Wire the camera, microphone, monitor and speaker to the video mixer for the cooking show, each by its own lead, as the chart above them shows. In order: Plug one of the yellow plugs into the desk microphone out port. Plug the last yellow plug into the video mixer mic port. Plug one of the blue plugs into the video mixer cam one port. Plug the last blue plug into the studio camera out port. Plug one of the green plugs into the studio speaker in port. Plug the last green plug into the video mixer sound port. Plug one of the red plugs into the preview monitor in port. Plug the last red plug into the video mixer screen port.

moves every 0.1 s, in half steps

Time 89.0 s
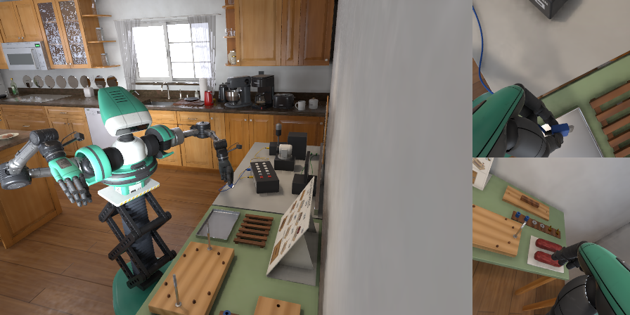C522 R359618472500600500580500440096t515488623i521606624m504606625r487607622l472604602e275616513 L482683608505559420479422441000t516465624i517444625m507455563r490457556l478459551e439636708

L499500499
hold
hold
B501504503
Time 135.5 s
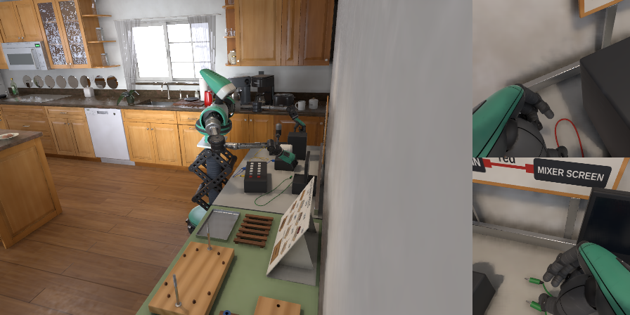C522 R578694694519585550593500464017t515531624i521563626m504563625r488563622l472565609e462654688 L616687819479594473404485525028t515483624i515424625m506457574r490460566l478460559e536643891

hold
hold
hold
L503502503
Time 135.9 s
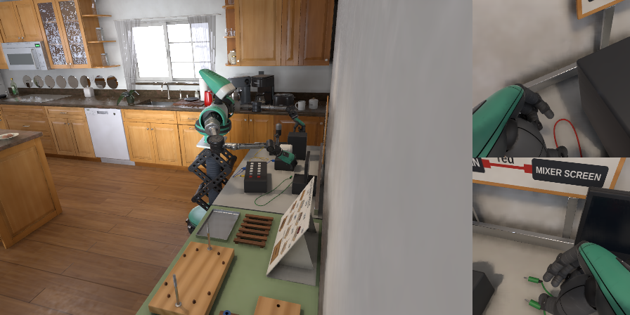C522 R578694693519584550593500464017t515531624i521563626m504563625r488563622l472565609e461654688 L616687819479594474404486525028t515483624i515424625m506457574r490460566l478460559e536643891

hold
hold
hold
hold
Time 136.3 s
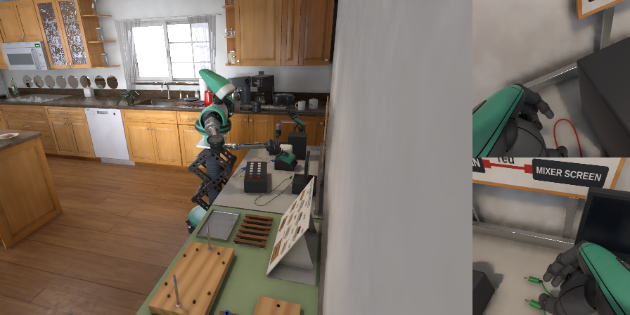C522 R578693693519584550593500464017t515531624i521563626m504563625r488563622l472565609e462654688 L616686819479594474404486525028t515483624i515424626m506457574r490460566l478460559e536643891

hold
L497512486
L491524469
L487536458
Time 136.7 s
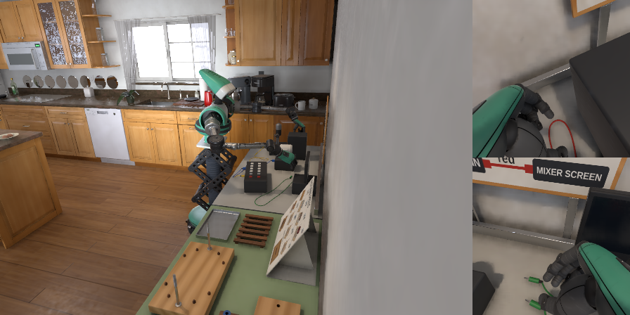C522 R578693693519584550593500464017t515531624i521563626m504563625r488563622l472565609e462654688 L615690815479594473404486525028t515483624i515424625m506457574r490460566l478460559e536644890

L487540458
L487536455
L489524456
L488514461
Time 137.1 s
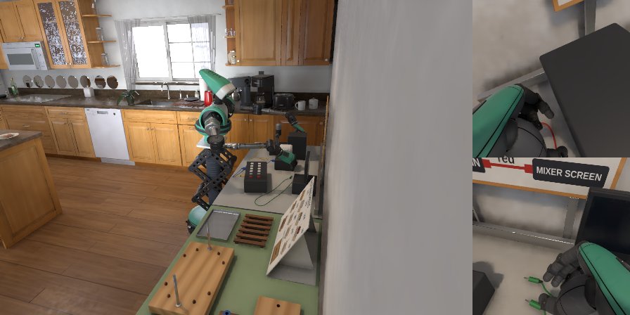C522 R578693693519585550593500464017t515531624i521563626m504563625r488563622l472565609e461654688 L612696806479594474404486525028t515483624i515424625m506457574r490460566l478460559e537647885

L489506468
L491500472500498500500
L492498473500494500500
L491498469499492499500
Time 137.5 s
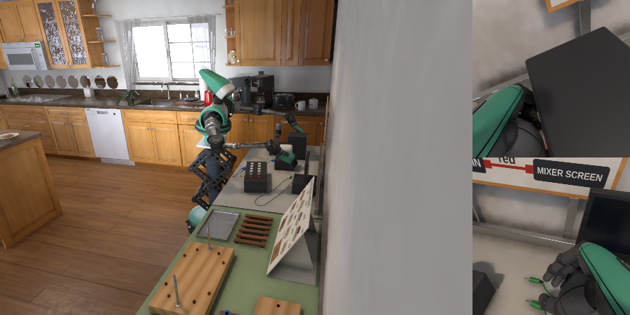C522 R578693694519585550593500464017t515531624i521563626m504563625r488563622l472565609e462654688 L611696802480594473403486521028t511483624i514424625m506457574r490460566l478460559e538648882

L489498462499492499500t504499500i501499500
L486498459499492499500t507499501e505492483
L485500458499490501500t509499501
L483504459499490501500t512500501i502499500
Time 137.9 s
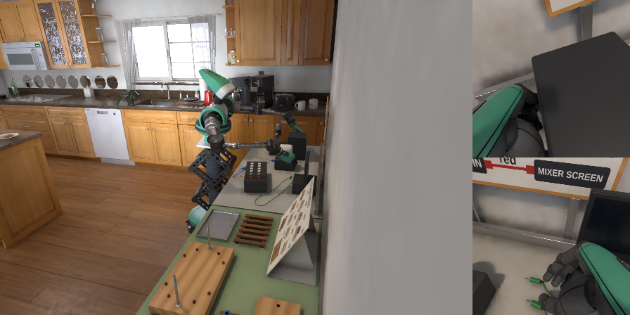C522 R578693694519585550593500464017t515531624i521563626m504563625r488563622l472565609e462654688 L610695798483594472402486514027t506482623i514424625m506457574r490460566l478460559e539646880

L485508464499492501500t514500501
L488508472t516500501i502500501
Lt517500501i502501501
Lt516499501
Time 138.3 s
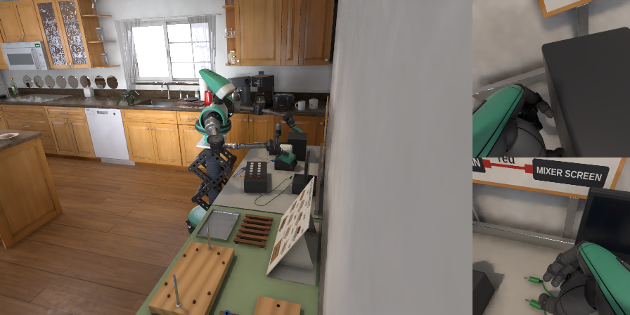C522 R578693693519585550593500464017t515531624i521563626m504563625r488563622l472565609e461654688 L609696794483594472402486512029t512484624i516423626m506457574r490460566l478460559e539646878

Lt515499500
Lt514498500i499500500
L497500489499498499500t513498500
Lt512497500
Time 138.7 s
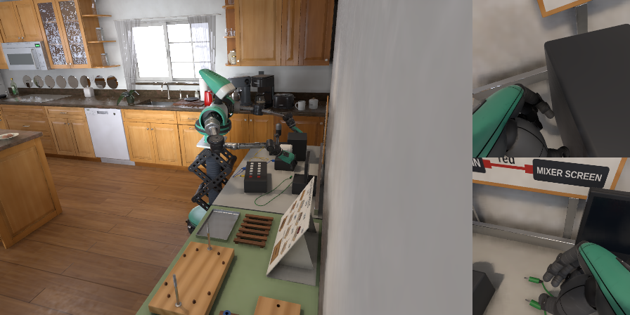C522 R578693694519585550593500464017t515531624i521563626m504563625r488563622l472565609e461654688 L609696794483594471402486512029t517484625i515423626m506457574r490460566l478460559e539646878

Lt510497500
L498500493t509496500
Lt508496499
Lt507496499
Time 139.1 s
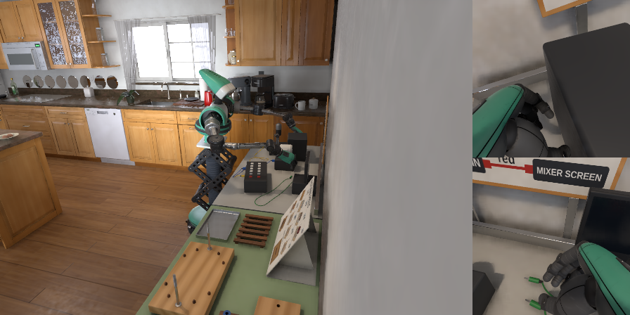C522 R578693694519585550593500464017t515531624i521563626m504563625r488563622l472565609e461654688 L609697794483594471402486512028t519483625i515423626m506457574r490460566l478460559e539646878

Lt506497499
hold
Lt506499500
Lt506499500
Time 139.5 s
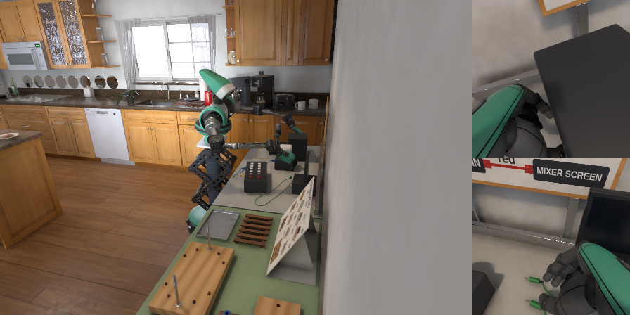C522 R578693694519585550593500464017t515531624i521563626m504563625r488563622l472565609e462654688 L609697794483594471402486512026t516481624i515423626m506457574r490460566l478460559e539646878

hold
Lt507500500
L497498492
L498502493
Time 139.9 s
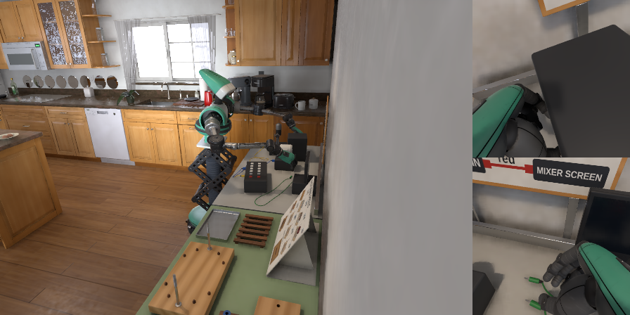C522 R578693694519585550593500464017t515531624i521563626m504563625r488563622l472565609e462654688 L609697794483594471402486512026t514481624i515423626m506457574r490460566l478460559e539646878

L497506492t508501500
L497508492
L497508492
L495508490t510500501
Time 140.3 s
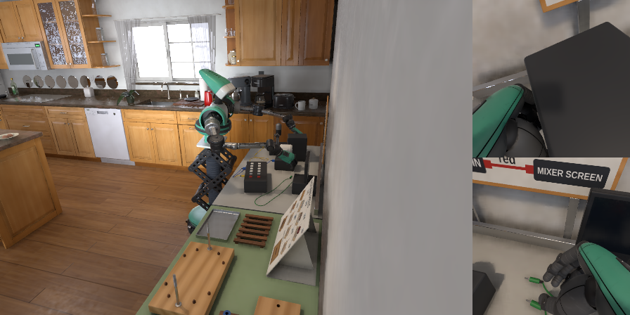C522 R578693694519585550593500464017t515531624i521563626m504563625r488563622l472565609e462654688 L609699795484594471402486512027t513483624i515424626m506457574r490460566l478460559e539647878

L496508493
L496508496i500499499
L497506503t511500500
L500502508
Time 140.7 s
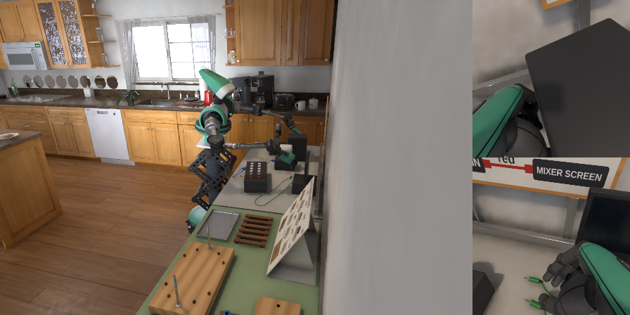C522 R578693693519585550593500464017t515531624i521563626m504563625r488563622l472565609e461654688 L609700796483594471402486512028t517483625i515423625m506457574r490460566l478460559e539648879

L502500507
L500498503t506500500i500500501
Lt504499500
Lt502499500
Lt501499500i500501500
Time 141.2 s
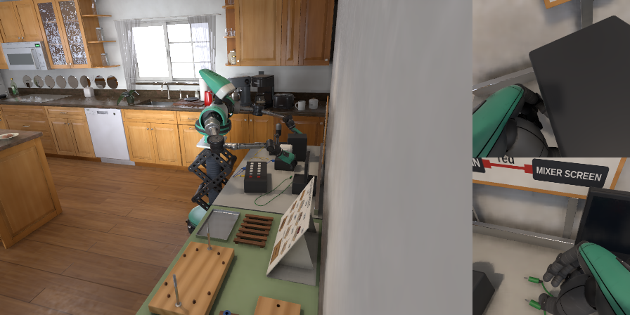C522 R578693693519584550593500464017t515531624i521563626m504563625r488563622l472565609e461654688 L609700797483594471402486512028t520483625i515423626m506457574r490460566l478460559e538648880

Rt500496501i500505501m500497498r500500499 Lt500499500
Rt500484502i498519502m500486487r500491493l501496499 Lt499500500
Rt500472502i496531501m501480469r501480477l505483489 Lt498500500
Rt500464498i495532498m502487462r502477457l508473470 Lt498500500
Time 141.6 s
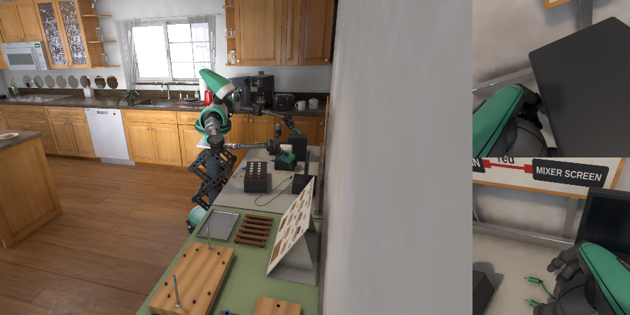C522 R578693693519584550593500464043t515509627i518589628m505544600r489546604l476552601e461654688 L609700797483594471402486512027t518483625i515424626m506457574r490460566l478460559e538648880

Rt500473496i496523496m501497470r500489458l506479460 Lt498500500
Rm501501483r501499475l501493468 Lt497500500
Rm500499492r500503491
Rm500499496r500501496l500501495
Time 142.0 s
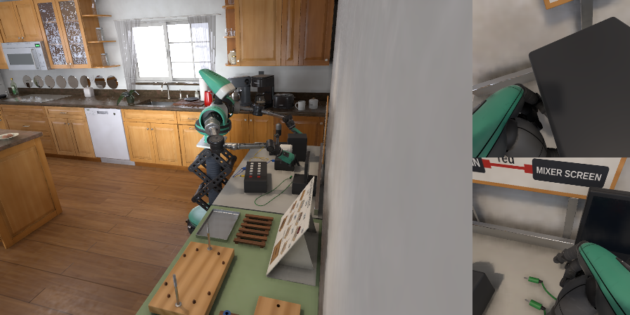C522 R578693693519584550593500464070t515488623i515603625m506543576r489540569l479538563e461654688 L609700797483594471402486511027t515483625i515424626m506457574r490460566l478460559e538648880

Rt501502501i500498501m500500498r501500497l500501496 L501496501
Rt501507501i500492501 L503482511
Rt500512501i499488501 L505460521
Rt500513501i500488496 L508434524503500497500
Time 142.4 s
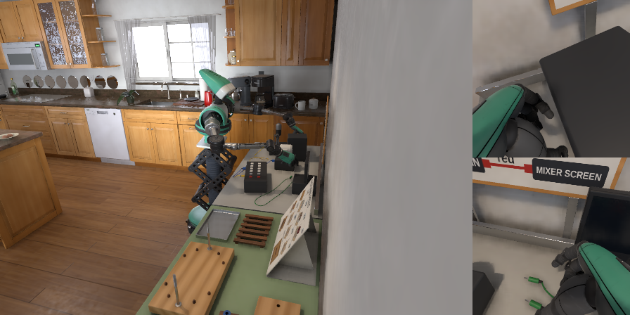C522 R578694693519584550593500464056t515497624i515592626m506544574r490540567l478539560e462654688 L610694799484594471402486511027t515483625i515424626m506457574r490460566l478460559e538647881

Ri500490491 L508412518504502493500e503458514
Ri501489484 L505396510507504490500e503448508
R500502500t500501497i501490486 L501390501507504487500t500497500i500503500e503448503
R500516500500504500500t500505492i501490492 L495396473507504487500t500495500i500506500
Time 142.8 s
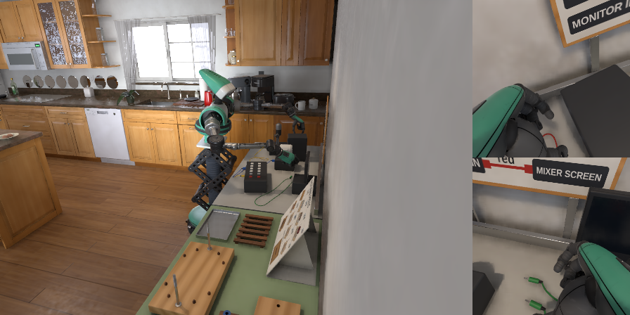C522 R578694693519584550593500464040t516505624i516577608m506544574r490540567l478539560e462654688 L611673801491596475401494513025t515481625i515425626m506457574r490460566l478460559e539637884

R499538501500506500500t500510485i501490498 L489414445508502488500t500495500i500506500
R501558501500510500500t500510484i500495500 L489444421507502490500t500495500i500506500
R503570500500512500500t501510489i501495500 L496472414504502493500t500496500i500506500
R503574500500510500500t501509496 L501494426t500495500i500506500
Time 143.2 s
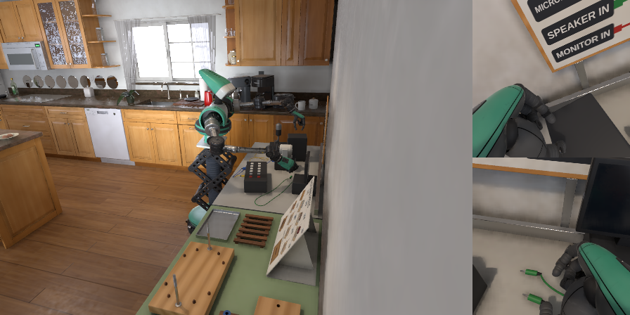C522 R578706693523585548590500457022t516519607i517568608m506544574r491540567l478539560e461656688 L610664785496598479401499514015t515475625i515433626m506457574r490460566l478460559e540631872

R503570503500506500500t501510499 L501502443t500495500i500506500
R502558504499504499500t500501499i500497499m500500499r500500499 L501504470t499495500i500506500
R499542504t500497500i500499500m500499500 L500502489t500495500i501507500
R496524502t501501500m500500501 Lt500495500i501507500
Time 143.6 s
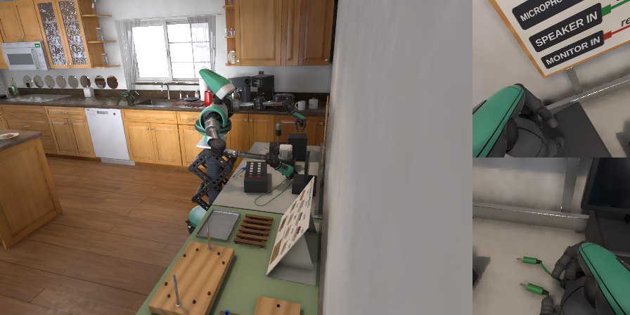C522 R579717694524584548589500455018t517522606i518566608m506543574r491540566l478539560e462661690 L610664780496598479401499514005t515469625i516441626m506457574r490460566l478460559e541631864

Ri500501500m500500501 Lt500495500i501507500
Rt501505500 Lt500495500i501507500
R500500500t499503499i500497499m500500499 Lt500494500
R501500501t500502500i499500500 Lt500494500
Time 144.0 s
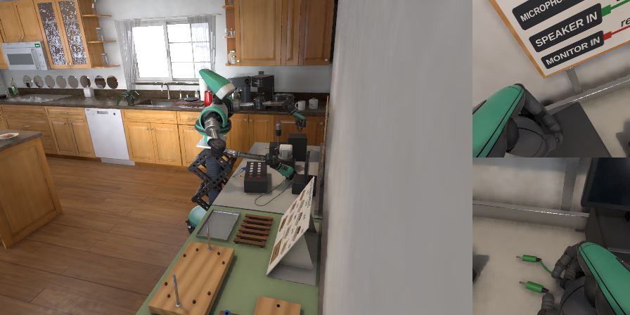C522 R579718694524585548589500455012t517527606i518565607m506543574r491540566l478539560e462661690 L610664780496598479401499514000t515463625i517449625m506457574r490460566l478460559e541631864

R509506517499500501500i500501500 Lt500494500i500501500
R516514532 Lt500496498i500503499
R516526532m500500501 Lt501489496i502511496m500500498r500500498l501500499
R509534517 Lt502481492i503519492m500500497r500500497l501500498
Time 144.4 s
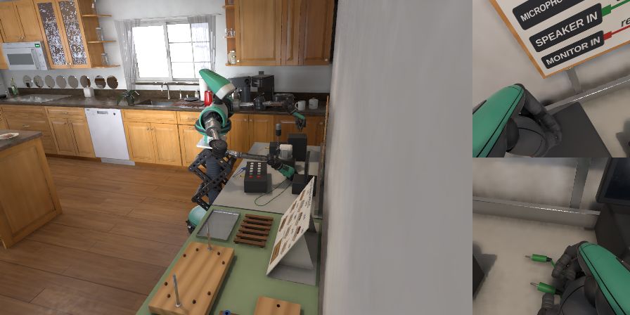C522 R581721699524585547589500455012t518528607i518567607m506543574r491540566l478539560e465664692 L610664780496598479401499514000t515460624i518450625m506457573r490460565l479460558e541631864

R500526506 Lt503476489i505524488m500500497r500500497l501500497
Li504524488m500500497r500500497
Rr500500501 Lm500500497r500500497l500500498
Lm500500497r500500497l500500498
